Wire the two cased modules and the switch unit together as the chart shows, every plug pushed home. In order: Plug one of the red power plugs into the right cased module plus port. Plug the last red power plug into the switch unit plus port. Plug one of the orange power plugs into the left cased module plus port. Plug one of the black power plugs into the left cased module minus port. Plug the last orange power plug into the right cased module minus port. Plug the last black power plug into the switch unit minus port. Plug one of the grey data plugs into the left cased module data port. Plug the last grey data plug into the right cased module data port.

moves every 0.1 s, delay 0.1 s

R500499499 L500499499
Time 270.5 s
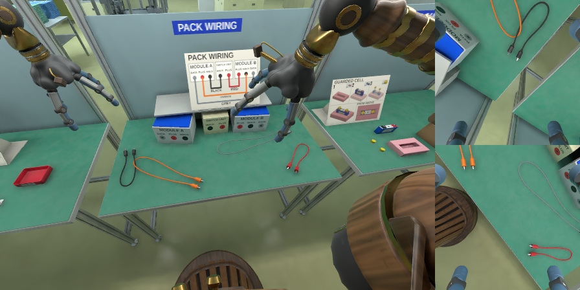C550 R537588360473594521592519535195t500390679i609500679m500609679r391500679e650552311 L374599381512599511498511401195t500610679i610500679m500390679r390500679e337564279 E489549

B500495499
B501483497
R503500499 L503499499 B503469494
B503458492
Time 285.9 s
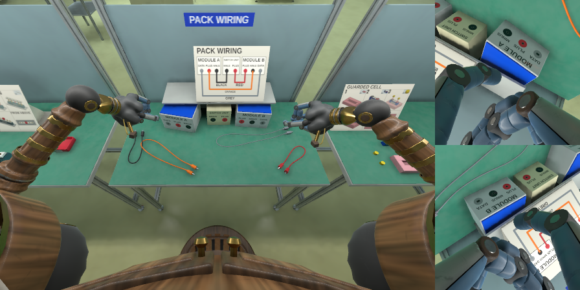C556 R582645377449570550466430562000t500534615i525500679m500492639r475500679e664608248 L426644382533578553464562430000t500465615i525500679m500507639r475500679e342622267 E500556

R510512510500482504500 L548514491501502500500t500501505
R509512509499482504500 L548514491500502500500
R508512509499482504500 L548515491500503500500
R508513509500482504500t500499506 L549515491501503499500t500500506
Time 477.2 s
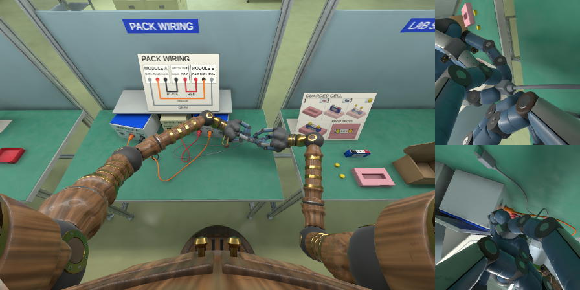C556 R553693385422549539442470424000t500535615i515500680m499492639r485500680e587677257 L546694386587547486455567441000t500466614i524500679m499508639r475501679e411643323 E500556

hold
L499499499
hold
Li492500499r508499499
Lt500501506i492500500r508499500
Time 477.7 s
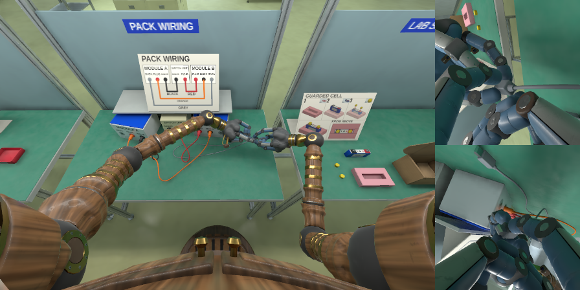C556 R553693385422549539442470424000t500535614i515500680m499492639r485500680e587677257 L546694386587547486455567441000t500465615i524500679m499508639r475501679e411643323 E500556

Li492500500r508500500
Li490500498r509500498
Li489499496r511500496
Lt500500507i487499495r512500496
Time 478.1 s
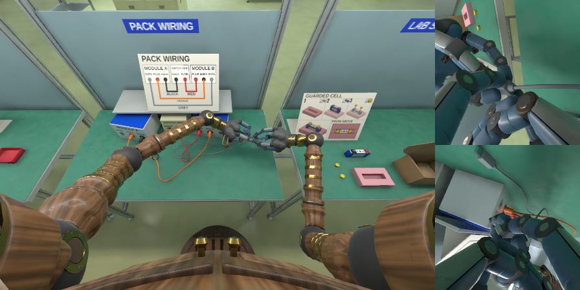C556 R553693385422549539442470424000t500535615i515500680m499492639r485500680e587677257 L546694386587547486455567441000t500466614i517500680m499508639r482500680e411643323 E500556

Li487499494r512500495
hold
Lr512501494
hold
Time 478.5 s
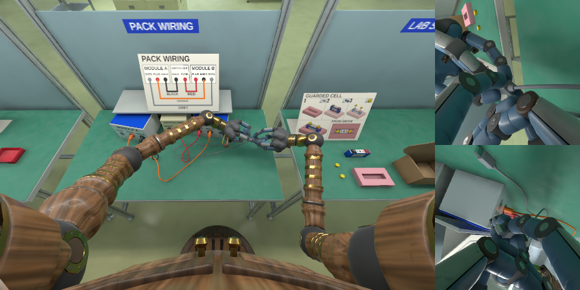C556 R553693385422549539442470424000t500535615i515500680m499492639r485500680e587677257 L546694386587547486455567441000t500465614i516500680m499508639r483500681e411643323 E500556

Lt500501506
hold
hold
Rt500499506i508500501r492500501
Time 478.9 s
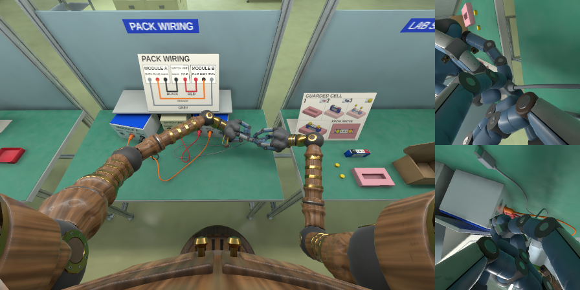C556 R553693385422549539442470424000t500535615i515500680m499492639r485500680e587677257 L546694386587547486455567441000t500466614i516500680m499508639r483500681e411643323 E500556

hold
hold
Rt500500506i508500500r492500500
Rt500500507i504500499r496500499
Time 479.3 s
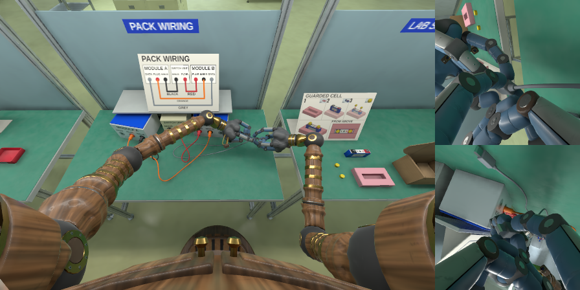C556 R553693385422549539442470424000t500534614i522500681m499492639r478500681e587677257 L546694386587547486455567441000t500466614i516500680m499509639r483500681e411643323 E500556

Ri502500498r498500498
Ri500500499
hold
hold
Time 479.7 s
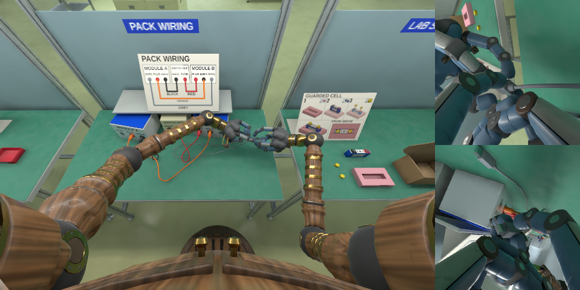C556 R553693385422549539442470424000t500535614i525500679m499492639r475500679e587677257 L546694386587547486455567441000t500466614i516500680m499508639r483500681e411643323 E500556

R510493494t500499506
R521486489499501501500
R526484487495506503500
R525486488492512505500 L498499499
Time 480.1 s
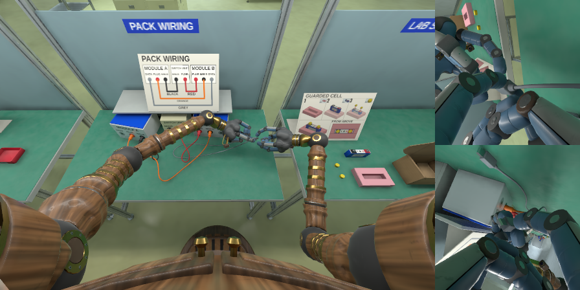C556 R558690383422549540442469425000t500534614i525500679m499492639r475500679e587677256 L546694386587547486455567441000t500466614i516500680m499508639r483500681e411643323 E500556

R521488491491514506500t500500507 L488497498501499501500
R516491493490514506500 L475495498501498502500
R514492494490514506500 L462495498501496502500e468499488
R514492494490514506500 L454495497502494503500e460499482
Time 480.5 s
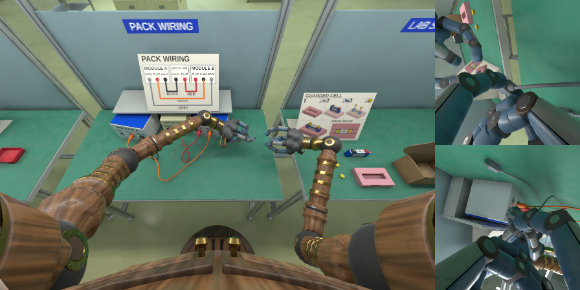C556 R568685380427549548432455443000t500535614i525500679m499492639r475500679e580679253 L540693386587548488454567441000t500466614i516500680m499508639r483500681e406643321 E500556

R514492495490515506500 L450495496503493504500e458499478
R515492496490515506500t500499506 L448496495502493504500e458498475
R515493496491514507500 L447497495502493504500e460496474
R516493496491514506500 L447497496502493504500e462494473
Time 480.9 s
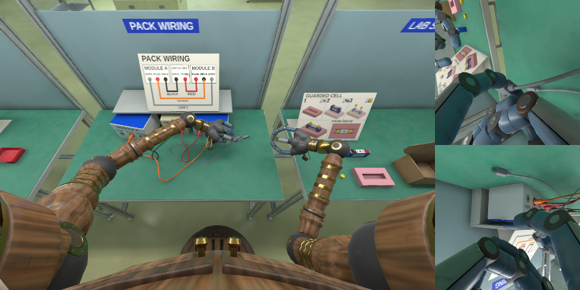C556 R577681378435550557427439470000t500534614i525500679m499492639r475500679e574680251 L516691385584554501458567438000t500466614i516500680m499508639r483500681e382642308 E500556

R516493496490515506500 L447497496502493504500e464493472
R516493497490515506500t500500507 L447498495502493504500e466493471
R516494497490514506500 L447498495503493504500e469493470
R517494497491514506500 L447498496503493505500e471492470
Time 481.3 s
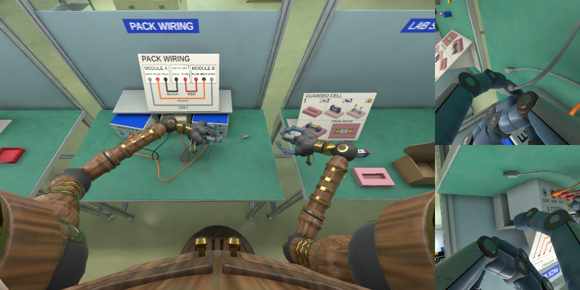C556 R584679377444553563430429497000t500535614i525500679m499492639r475500679e572680251 L493691383580558513462567436000t500466614i516500680m499508639r483500681e366640293 E500556

R517494498491515506500 L447498496502493505500e473491471
R517494498490515506500 L448498496502492504500e475491470
R517494499490515506500t500499506 L447498497502492504500e477490470
R517495499491515506500 L447499496502493505500e480490470
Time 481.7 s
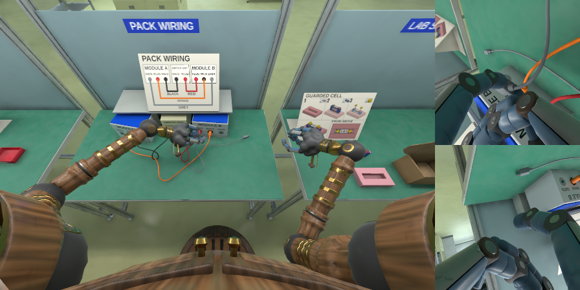C556 R592676377453558567439424524000t500535615i525500679m499492639r475500679e575680251 L469690383574562526466567435000t500466614i516500680m499508639r483500681e355636278 E500556

R517495499491514506500 L448499496502493505500e482490470
R517495500490514507500 L448499496503493504500e484490470
R518495500490515506500t500500507e515497504 L449499496503493504500
R518496500491515506500 L448498497502492505500
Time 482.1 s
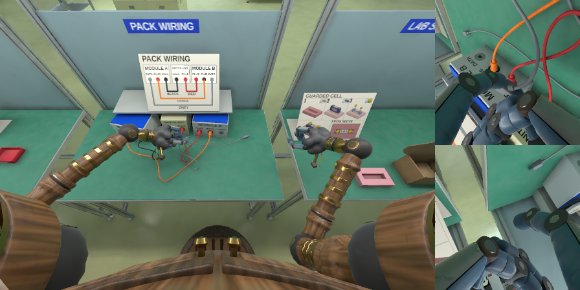C556 R599675377461563567453424544000t500534614i525500679m499492639r475500679e579679251 L448691382567565535469568434000t500466614i516499680m499509639r483501681e349633267 E500556

R518496501492513505500 L448499497502492505500
R519496502493510504500 L449499497503492504500
R513497501497505502500 L449499497503492504500e492491475
Rt500499506 L448499497502492505500e492490478
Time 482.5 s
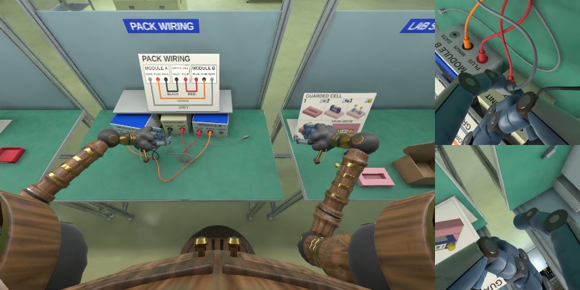C556 R608673378469569565469428562000t500535615i525500679m499492639r475500679e587677253 L424690381558568546473569433000t500466614i516499680m499508639r483501681e344630253 E500556

R500500499500501500500 L448500497502492505500e494492478
L448500498503492504500e496494479
L448500498503492504500e497494481
Rt500500507 L448500498503492504500e498495483
